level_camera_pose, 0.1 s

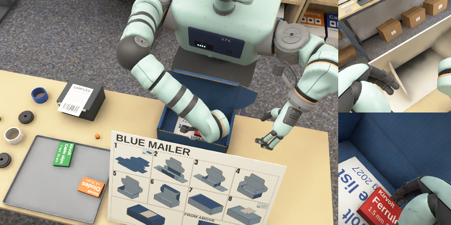R 142 911 521, -1 100 -3, 28 3 96, 45, tips 14 10 105, 18 67 105, 4 67 105. L 243 683 393, -31 90 30, 25 -23 94, 47, tips 13 -9 104, 17 -69 106, 3 -69 105. Base. Camera 1717, 1 84 54, 100 -2 0
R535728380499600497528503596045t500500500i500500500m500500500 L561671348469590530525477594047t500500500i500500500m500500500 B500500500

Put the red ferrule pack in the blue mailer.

R535727381499600497527503596031t501500500i500499500m500499500
